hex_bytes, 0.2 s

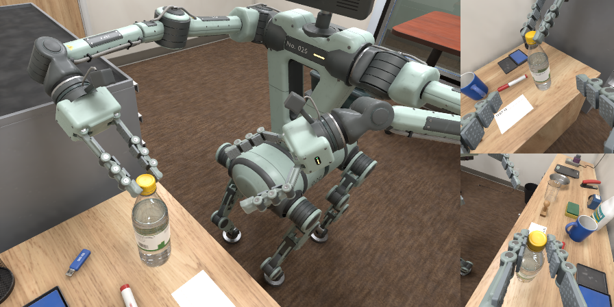R -118 365 358, 67 53 -51, -61 0 -79, 30. L 34 377 378, -85 50 -17, -20 0 98, 116. Camera 581, 5 65 76, 100 -7 0

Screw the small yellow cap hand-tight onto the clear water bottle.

7FB808805800800800FFF800801801800800800000
